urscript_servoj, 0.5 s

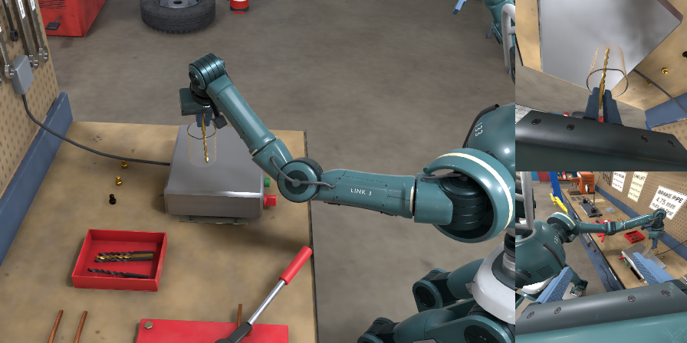R joints 102 37 -46 81 -39 94 -50, 382 -101 474, -24 85 -46, 87 40 28, 110. L joints 79 32 -26 50 -128 101 151, 651 374 197, 37 -21 -91, 50 86 0, 9. Torso joints 372. Camera -229 1051 980, 54 -54 -65, -68 -73 3
servoj([1.7744, 0.6500, -0.7965, 1.4132, -0.6752, 1.6329, -0.8668]) # right
rq_move(0) # right
servoj([1.3869, 0.5612, -0.4545, 0.8690, -2.2322, 1.7686, 2.6360]) # left
rq_move(235) # left
set_torso([0.372])

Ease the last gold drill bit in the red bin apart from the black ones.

servoj([1.3987, 0.5664, -0.4611, 0.8661, -2.2306, 1.7817, 2.6146]) # left
rq_move(200) # left
